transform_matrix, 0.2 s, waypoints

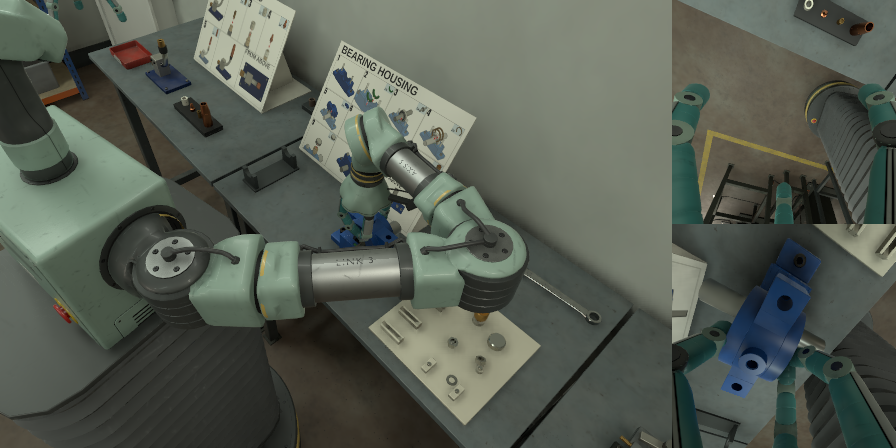R 401 -240 113, 1 4 -100, -98 20 0, 34, tips 0 -59 146, 5 6 146, -5 6 146. L 379 554 325, 0 0 -100, 65 -76 0, 142, tips 0 82 147, 71 -41 147, -71 -41 147. Base. Camera -93 -565 792, 52 41 -75, 62 -78 0
right matrix: -0.204 -0.979 0.012 0.401 -0.978 0.205 0.040 -0.240 -0.042 -0.004 -0.999 0.113; gripper: 0.034; thumb: 0.000 -0.059 0.146; index: 0.005 0.006 0.146; middle: -0.005 0.006 0.146
left matrix: 0.760 0.650 -0.002 0.379 0.650 -0.760 -0.002 0.554 -0.003 0.000 -1.000 0.325; gripper: 0.142; thumb: 0.000 0.082 0.147; index: 0.071 -0.041 0.147; middle: -0.071 -0.041 0.147
base: 0.000 0.000 0.000

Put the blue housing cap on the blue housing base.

right matrix: -0.202 -0.979 0.022 0.401 -0.978 0.203 0.039 -0.239 -0.043 -0.013 -0.999 0.110; thumb: 0.000 -0.031 0.143; index: -0.019 -0.011 0.125; middle: 0.019 -0.011 0.125
left matrix: 0.760 0.650 -0.001 0.379 0.650 -0.760 -0.003 0.554 -0.003 0.001 -1.000 0.325
